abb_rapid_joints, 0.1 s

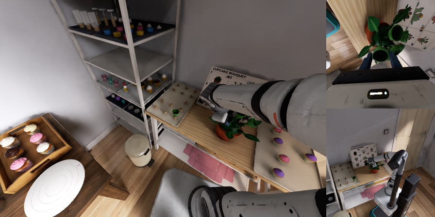R joints -22 -9 135 -49 57 159, 410 -10 221, 34 -55 -77, 86 -16 49, 49. Torso joints 391. Base. Camera -2 177 641, 64 23 -74, 34 -94 0
MoveAbsJ [-22.2,-8.7,135.1,-48.8,57.4,159.1], vmax, fine, tool0;
g_MoveTo 49.0;
Set_torso [390.5];
Set_base [0.0,0.0,0.0];

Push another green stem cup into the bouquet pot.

MoveAbsJ [-21.6,-8.2,135.3,-49.3,56.6,159.4], vmax, fine, tool0;
g_MoveTo 39.2;
